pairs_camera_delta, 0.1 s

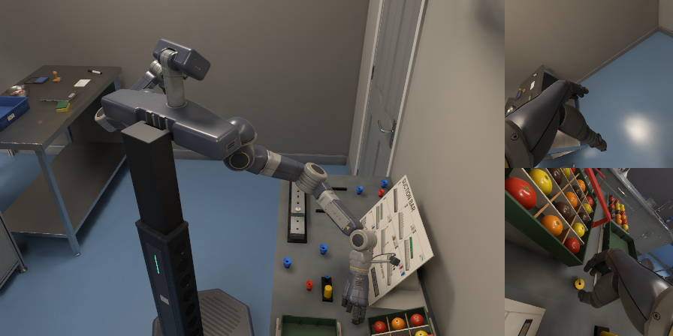R 338 462 1300, 2 83 56, -26 55 -80, 38, tips 15 20 124, 24 74 126, 6 73 125, -10 40 66, -21 39 60. L -381 -317 1970, 2 83 56, -1 56 -83, 96, tips 15 12 123, 21 -106 124, 4 -106 125, -13 -107 122, -28 -104 102. Base. Camera 2023, -2 -83 -56

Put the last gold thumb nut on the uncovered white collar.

R: position x=+0 y=+5 z=+3 rotation rx=+0.0 ry=+0.2 rz=+0.2 grip=+1 thumb thumb_x=+0 thumb_y=+0 thumb_z=+0 index index_x=+0 index_y=+0 index_z=+0 ring ring_x=+0 ring_y=+0 ring_z=+0 little little_x=+0 little_y=+0 little_z=+0 | L: position x=+0 y=+0 z=+0 | base forward=+0 left=+0 turn_left=+0.0
